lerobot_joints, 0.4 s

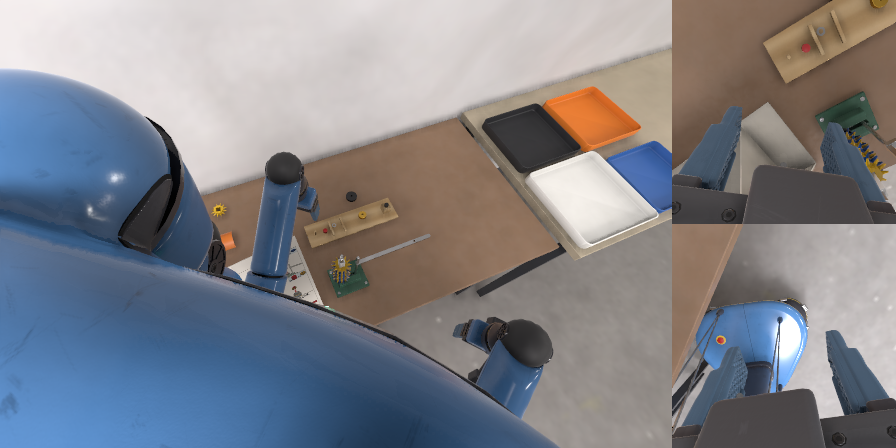R joints 0 -23 131 0 -100 -2, 315 -213 997, 13 1 -99, 5 -100 0, 70. L joints 20 -7 125 2 -110 -7, 382 320 1034, 14 2 -99, 22 -98 1, 70. Torso joints 842. Base. Camera 85 32 1747, 39 23 -89, 51 -86 0
{"right_j1.pos": -0.4, "right_j2.pos": -23.1, "right_j3.pos": 130.8, "right_j4.pos": 0.3, "right_j5.pos": -100.2, "right_j6.pos": -2.5, "right_grip.pos": 74, "left_j1.pos": 20.2, "left_j2.pos": -7.5, "left_j3.pos": 125.0, "left_j4.pos": 1.7, "left_j5.pos": -109.7, "left_j6.pos": -6.9, "left_grip.pos": 74, "t1.pos": 841.7, "forward.pos": 0.0, "left.pos": 0.0, "turn_left.pos": 0.0}

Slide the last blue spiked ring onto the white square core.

{"right_j1.pos": -0.5, "right_j2.pos": -23.0, "right_j3.pos": 130.7, "right_j4.pos": 0.3, "right_j5.pos": -100.3, "right_j6.pos": -2.4, "right_grip.pos": 74, "left_j1.pos": 35.1, "left_j2.pos": -5.0, "left_j3.pos": 123.3, "left_j4.pos": 1.3, "left_j5.pos": -110.6, "left_j6.pos": -8.4, "left_grip.pos": 74, "t1.pos": 841.7, "forward.pos": 0.0, "left.pos": 0.0, "turn_left.pos": 0.0}
